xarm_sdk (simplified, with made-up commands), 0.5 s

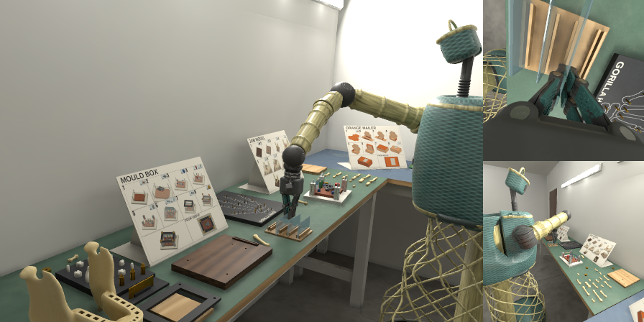R 631 387 922, 0 0 -100, 99 -17 0, 3. Base. Camera 244 1921 1487, 36 -91 -22, -93 -37 4
arm.set_servo_cartesian([631.1, 387.2, 922.4, -179.7, -0.2, 80.3])
arm.set_gripper_position(26)
base.move(0.0, 0.0, 0.0)

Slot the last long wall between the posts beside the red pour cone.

arm.set_servo_cartesian([630.5, 386.9, 938.9, -179.8, -0.2, 80.3])
arm.set_gripper_position(0)
